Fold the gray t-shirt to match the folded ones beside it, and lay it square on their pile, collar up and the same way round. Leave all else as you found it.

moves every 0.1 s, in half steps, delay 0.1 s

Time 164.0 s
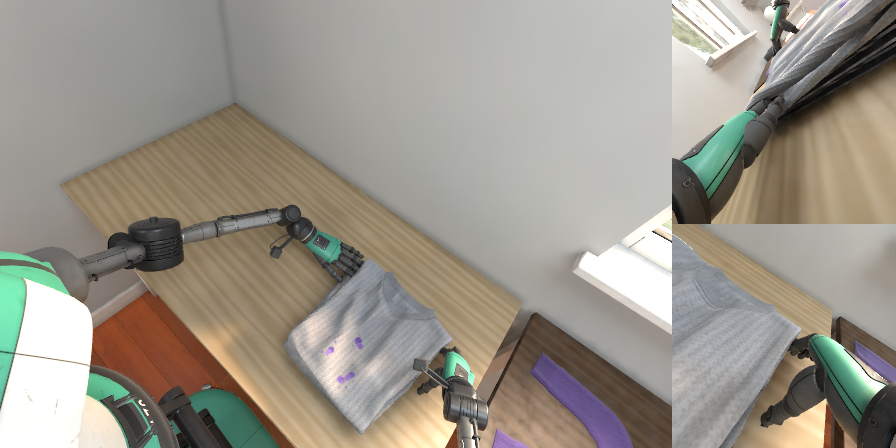C553 R584715302485598512562500578096t515487623i521606624m504606625r488607622l472604602e548632205 L523720372531595497417528548030t555396575i527357597m504347602r482355597l460377585e426653344

hold
Lm500504503
hold
hold
hold
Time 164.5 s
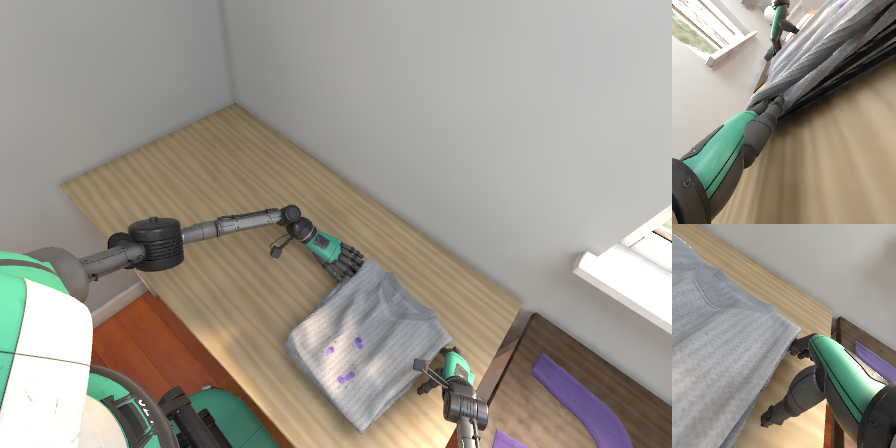C553 R584715302485598512562500578096t515487623i521606624m504606625r488607622l472604602e548632205 L523720372530595497417528548029t555396575i527357597m504347602r482355597l460377585e426653344

Li500504503
hold
Lm499502503
Li500503503
hold
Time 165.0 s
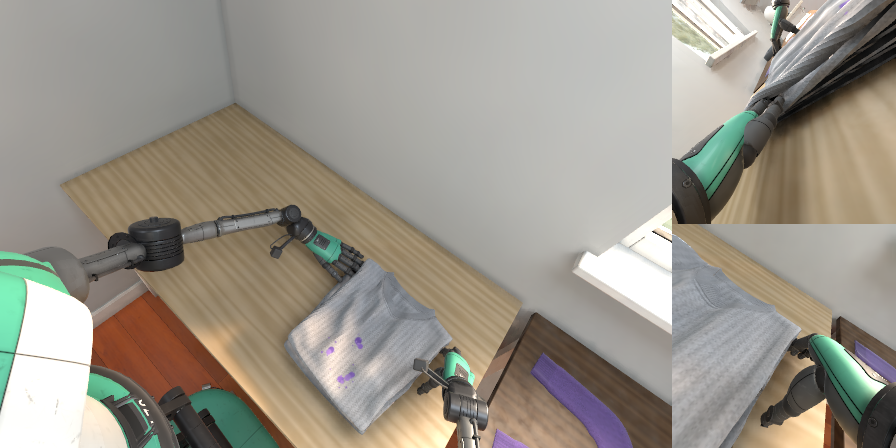C553 R584715302485598512562500578096t515487623i521606624m504606625r488607622l472604602e548632205 L523720372530595497417528548029t555396575i527357597m504347602r482355597l460377585e426652344

hold
Lm500503503
hold
Li500503504
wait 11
Lm500502504
hold
hold
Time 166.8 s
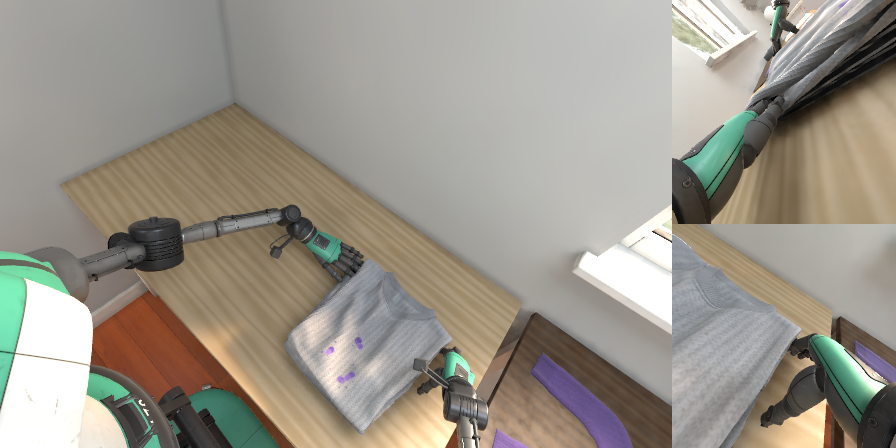C553 R584715302485598512562500578096t515487623i521606624m504606625r488607622l472604602e548632205 L523720373530595497417528548030t555396575i527357597m504346602r482355597l460377585e426652344

hold
Lm500502502
hold
L500506498
R500500502 Lm500503503
R498500504 L502506496
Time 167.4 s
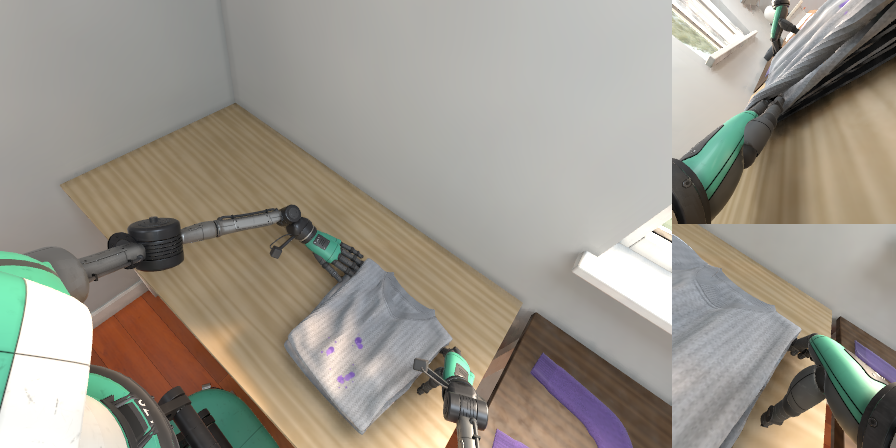C553 R584715302485598512562500578096t515487623i521606624m504606625r488607622l472604602e548632205 L523720372530595497417528548030t555396575i527357597m504347602r482355597l460377585e426653344

R496500504 L504506494
R496500504 L508506492i500502503
R496500504 L510508490m500502502
L512506488
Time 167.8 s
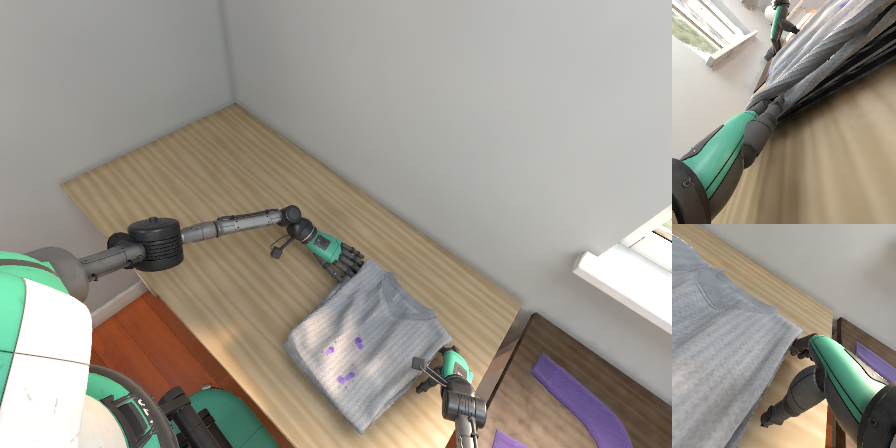C553 R583715303485598512562500578096t515487623i521606624m504606625r488607622l472604602e548632206 L524720371531595497417529547029t555396575i526357598m504347602r482355597l460377585e426653343

L512506488i501502502
R500500500 L514506486i501501501m501501502
L514506486
L512506488i501502502
